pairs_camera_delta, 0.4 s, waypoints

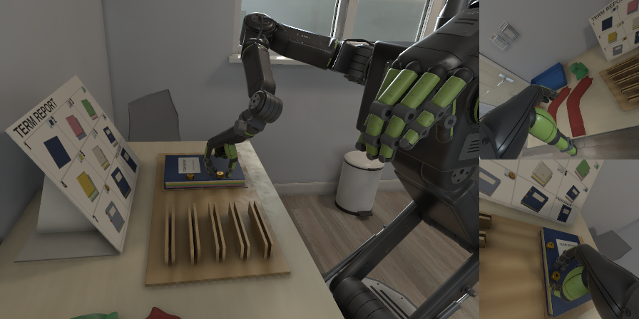R -52 32 897, -6 90 43, -91 -23 35, 28, tips 15 25 124, 24 69 126, 7 69 125, -10 40 66, -22 39 59. L 189 -25 372, -6 90 43, 92 -12 38, 96, tips 15 12 123, 21 -106 124, 4 -106 125, -13 -107 122, -28 -104 102. Base. Camera 466, 6 -90 -43

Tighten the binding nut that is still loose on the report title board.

R: position x=+0 y=+0 z=+2 rotation rx=+3.4 ry=-47.7 rz=-22.0 grip=+1 thumb thumb_x=+0 thumb_y=+0 thumb_z=+0 index index_x=+0 index_y=+0 index_z=+0 middle middle_x=+0 middle_y=+0 middle_z=+0 ring ring_x=+0 ring_y=+0 ring_z=-1 little little_x=+0 little_y=+0 little_z=+0 | L: position x=+0 y=+0 z=+0 rotation rx=-0.1 ry=+0.0 rz=+0.0 | base forward=+0 left=+0 turn_left=+0.0
